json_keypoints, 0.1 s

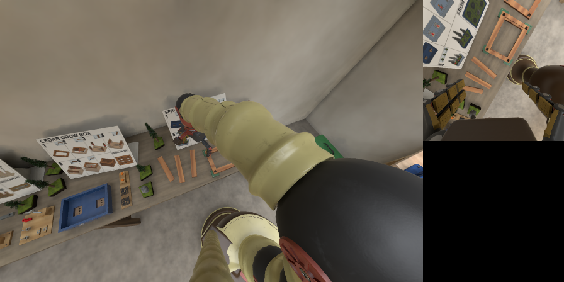R 217 482 315, 0 0 -100, 0 -100 0, 132. Base. Camera 22 239 927, 38 30 -88, 62 -78 0
{"arm": {"points": [217.5, 482.6, 435.0, 217.3, 558.3, 314.8, 217.3, 406.4, 315.2]}, "base": [0.0, 0.0, 0.000]}

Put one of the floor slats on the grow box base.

{"arm": {"points": [218.0, 482.4, 434.8, 217.9, 558.2, 314.7, 217.9, 406.2, 314.9]}, "base": [12.5, -6.4, 0.063]}
